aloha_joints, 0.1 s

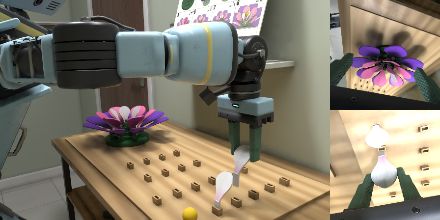R joints 136 82 -109 84 92 -86 2, 460 -596 125, 3 0 -100, -1 100 0, 43. L joints 106 64 -59 127 108 -85 -21, 401 203 225, 2 -44 -90, 100 8 -2, 110. Torso joints 379. Base. Camera 4 -1014 351, 52 83 -21, 84 -53 -4
[1.856, 1.113, -1.028, 2.215, 1.888, -1.481, -0.364, 1.00, 2.375, 1.426, -1.907, 1.471, 1.614, -1.500, 0.027, 0.39, 0.379, 0.000, 0.000, 0.000]

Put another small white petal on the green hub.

[1.859, 1.115, -1.034, 2.215, 1.888, -1.478, -0.366, 1.00, 2.504, 1.414, -1.925, 1.502, 1.632, -1.618, -0.036, 0.30, 0.380, 0.000, 0.000, 0.000]
